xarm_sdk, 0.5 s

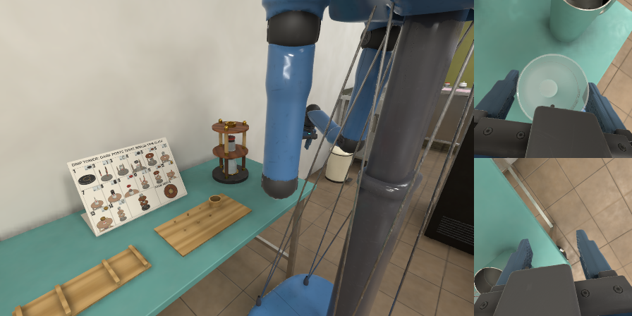R 447 -386 166, 25 -8 -97, -30 -95 0, 65. L 349 -98 85, 32 -47 -82, -83 -56 0, 94. Base. Camera -312 683 662, 71 -57 -41, -62 -78 1
right.set_servo_cartesian([447.1, -385.8, 166.1, 179.7, -15.1, -17.3])
right.set_gripper_position(586)
left.set_servo_cartesian([349.1, -97.7, 85.3, -179.9, -34.7, -56.1])
left.set_gripper_position(850)
base.move(0.0, 0.0, 0.0)

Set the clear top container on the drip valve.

right.set_servo_cartesian([447.0, -385.7, 166.2, 179.8, -15.1, -17.3])
left.set_servo_cartesian([351.7, -100.8, 79.3, -179.9, -34.7, -56.1])
left.set_gripper_position(488)
